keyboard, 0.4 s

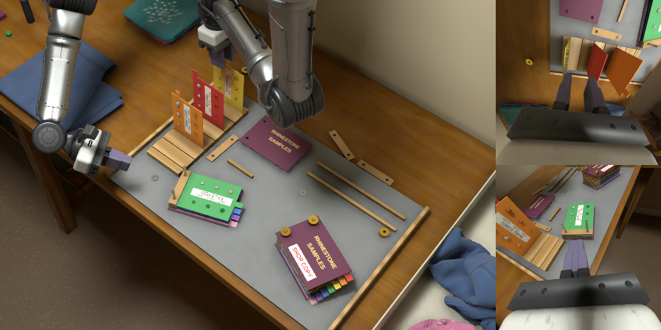R -277 1236 892, 92 37 -13, -15 0 -99, 0. L -58 1154 1142, 6 99 -12, -64 -5 -77, 24. Base. Camera 2185, 0 81 58, 100 0 0

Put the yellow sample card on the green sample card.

L> d6 r5 w26
